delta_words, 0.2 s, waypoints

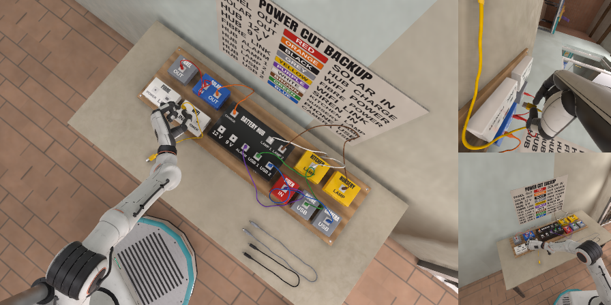R -175 1162 347, 57 35 74, -79 -2 62, 1, tips 25 50 155, 26 81 157, 9 64 89, -14 61 79, -31 59 72. Base. Camera 1277, 0 99 15, 100 0 0

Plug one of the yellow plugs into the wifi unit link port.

R right 0 tipaway 0 close 1t500505498i501496498m500500500r500500501l500500501 B500500500
